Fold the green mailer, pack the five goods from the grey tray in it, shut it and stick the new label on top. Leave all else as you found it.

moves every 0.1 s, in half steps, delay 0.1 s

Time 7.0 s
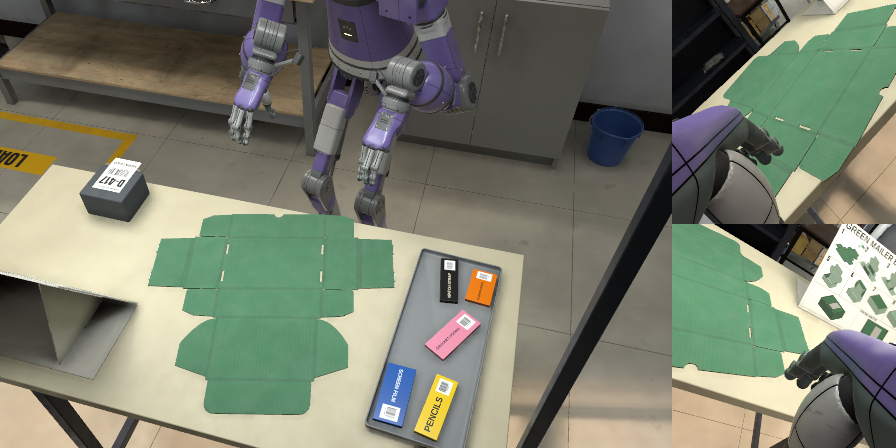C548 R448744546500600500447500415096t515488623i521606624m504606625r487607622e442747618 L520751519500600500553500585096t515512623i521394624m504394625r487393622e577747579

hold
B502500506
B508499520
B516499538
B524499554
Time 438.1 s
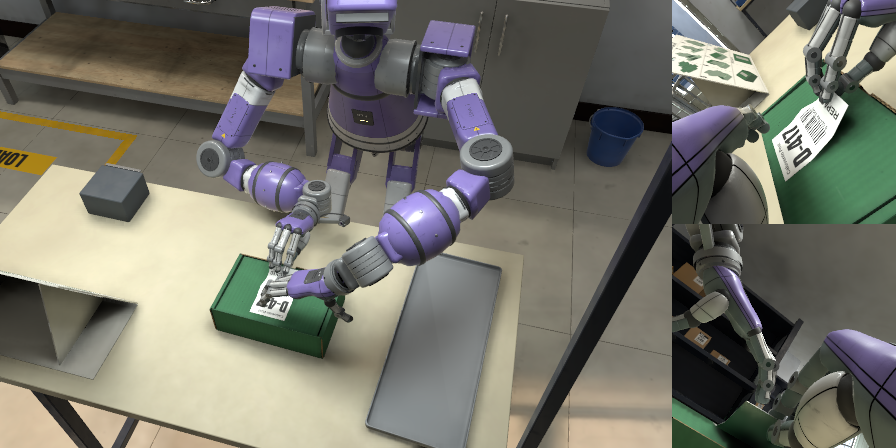C548 R469759446468544416484410459000t515540624i521551626m504553625r487547622e424761536 L482757417490599491595506468096t515536607i521370607m504370609r488369605e567696453

hold
R500506500i499495498r501498499
hold
hold
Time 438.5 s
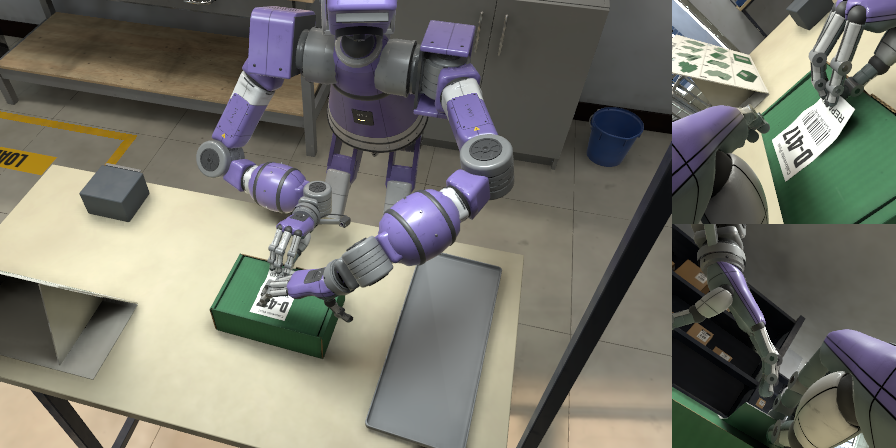C548 R469760446468545417483411458000t515540624i521551626m504552625r487548622e424761536 L482757417490599491595506468096t515536607i521370607m504370609r488369605e567696453

R500500500
L500502500
L502512509504500499500
L503522518509500495500
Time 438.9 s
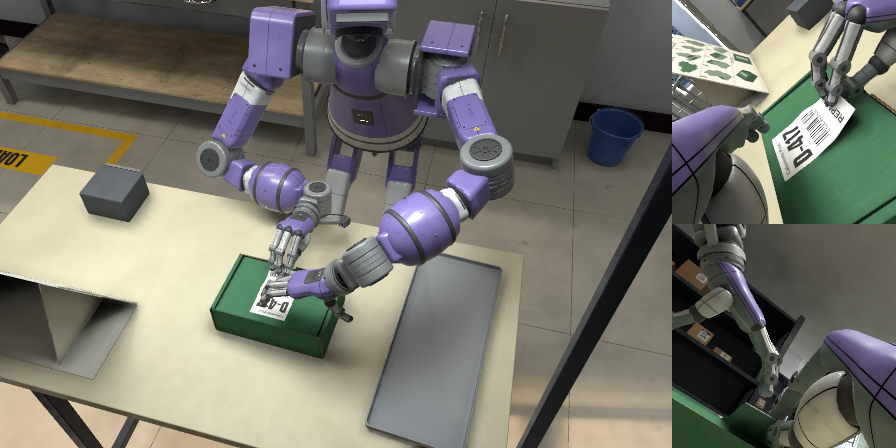C548 R469760446468545417483411458000t515540624i521551626m504552625r488547622e424761536 L482757417490599491595506468096t515536607i521370607m504370609r488369605e567696453

L506528521512500496500
L506530521510500497500
L504534515506500498500
L501536512
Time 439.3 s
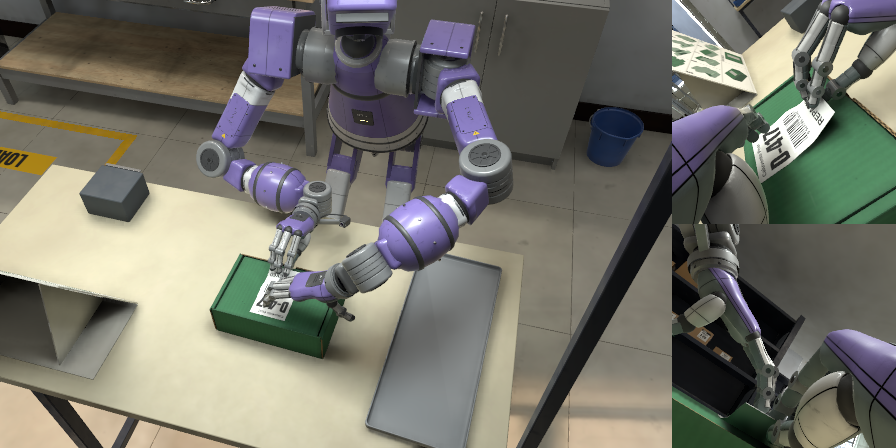C548 R469760446468545417483411458000t515540624i521551626m504552625r488547622e424761536 L483763422493600499595506469096t515536607i521370607m504370609r488369605e567699453

L501528504
L501520502
L500512500
L500512500
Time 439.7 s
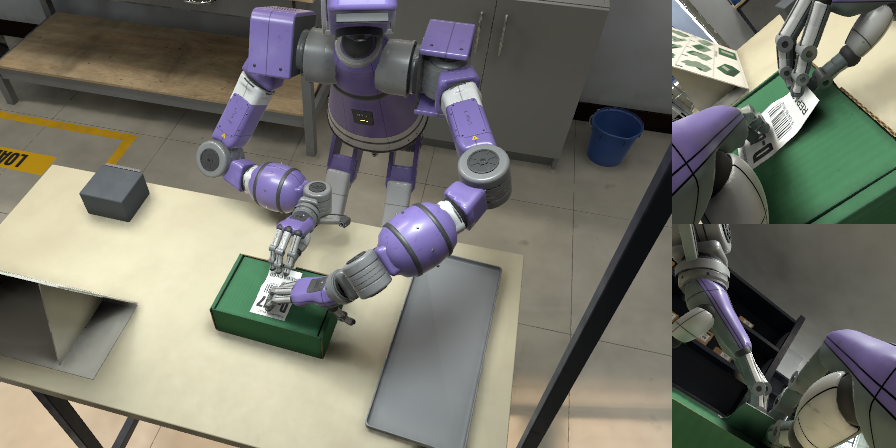C548 R469760446468545417483411458000t515540624i521551626m504552625r488547622e424761536 L483768423493600499595506469096t515536607i521370607m504370609r488369605e567702453

L500512500
L500512500502500499500
L500514500
L498514501
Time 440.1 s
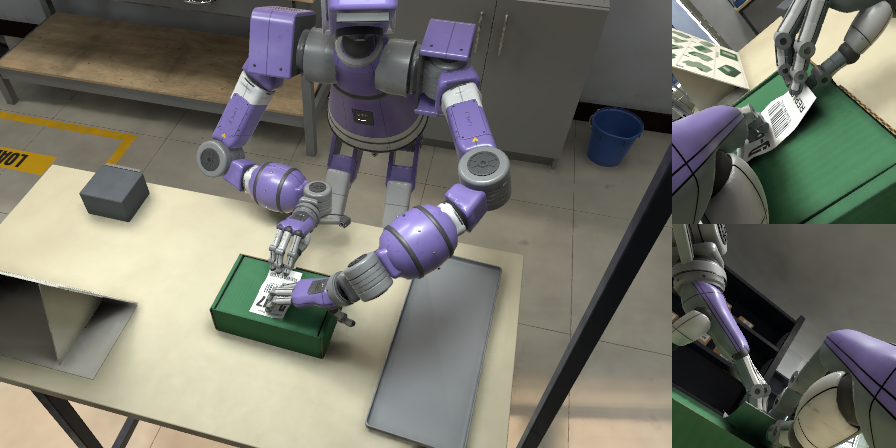C548 R469760446468545417483411458000t515540624i521551626m504552625r488547622e424761536 L483769423492600500595508469096t515536607i521370607m504368607r488369605e567704453

hold
L500512503i500502501m499503502
Lm499503503
hold
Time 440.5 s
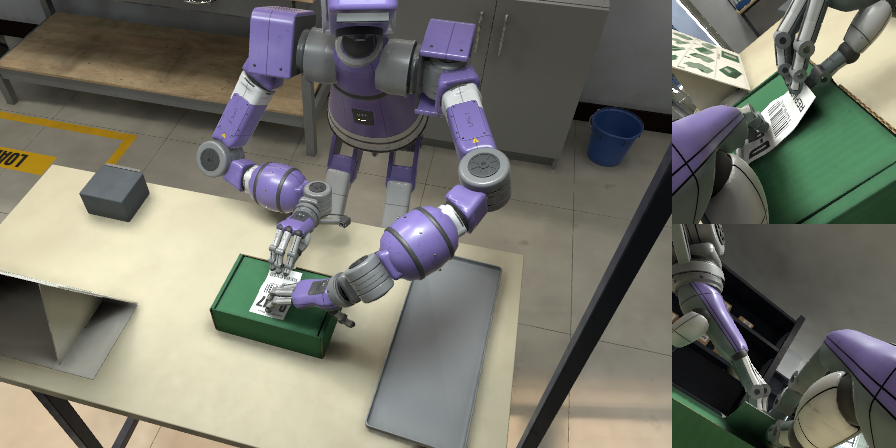C548 R469760446468545417483411458000t515540625i521551626m504552625r488547622e424761536 L483769423491600500595509469096t515536607i521370606m504368607r488369605e567704453

Rt501506498i500497499r500499499 Li501502502m500504504
R499498498t500502500i500499500m500499500r500499500
R499494498t500499500i500501500m500501500r500501500
Rt500499500i500501500m500502500r500502500 Lm499505504
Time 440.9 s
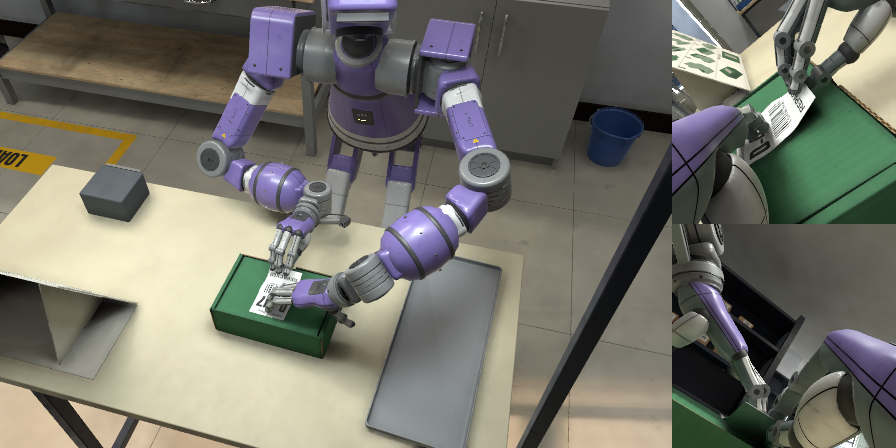C548 R469760446468545417483411458000t515539625i521552626m504552625r488547622e424761536 L483769423490600500595509469096t515536607i521370607m504368607r488369605e567704453

R498498501t500498500i500505501m500503500
R501500504t500498499i500505500m500503500r500503500 Li500502502
R502500509t500495499i500510500m500506500r500507500
R503500510i500511501r500508500 Lm499506504
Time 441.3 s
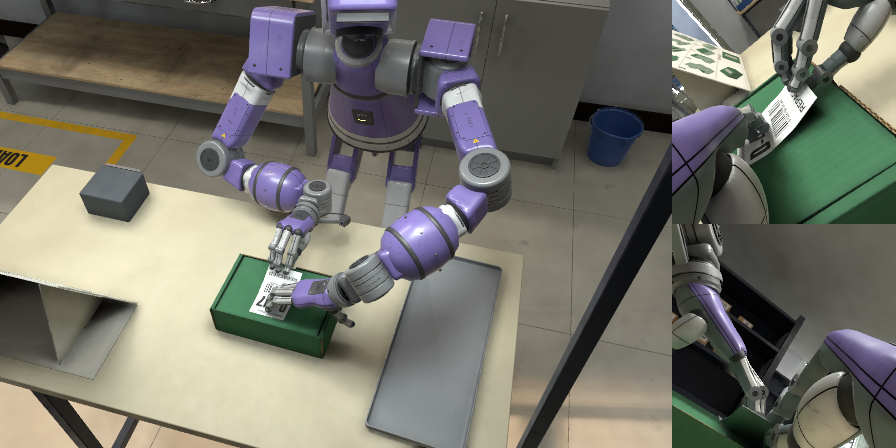C548 R469759446468545417483411458003t515535625i521551626m504555625r488550622e424761536 L483769423490600500595510469096t515536607i521370607m504368608r488369605e567704453

R504498512t500497499i500509500r500508500 Lm499506503
Ri500502499r500506500 Li500503501
L502512499m498507504
Rt500501499
